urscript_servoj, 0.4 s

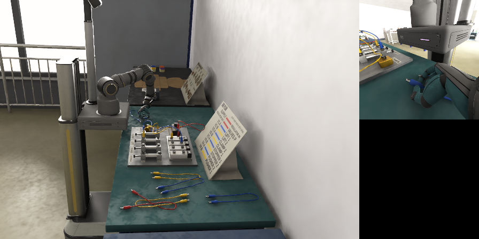R joints -29 71 34 85 141 -97 72, 282 182 12, 32 -66 -68, -90 -43 0, 0, tips 15 30 90, 16 48 91, 6 37 53. Torso joints 594. Base. Camera 295 -1745 832, 11 92 -39, 99 -9 6
servoj([-0.5055, 1.2454, 0.5917, 1.4807, 2.4557, -1.6883, 1.2521])
rq_move(254)
set_thumb([0.015, 0.030, 0.090])
set_index([0.016, 0.048, 0.091])
set_middle([0.006, 0.037, 0.053])
set_torso([0.594])
set_base([0.000, 0.000, 0.0000])

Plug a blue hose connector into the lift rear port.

servoj([-0.2624, 0.8843, 0.7515, 1.8741, 2.4363, -1.5920, 1.0062])
rq_move(255)
set_thumb([0.016, 0.042, 0.084])
set_index([0.018, 0.037, 0.085])
set_middle([0.006, 0.038, 0.052])
set_base([0.000, 0.000, 0.0001])
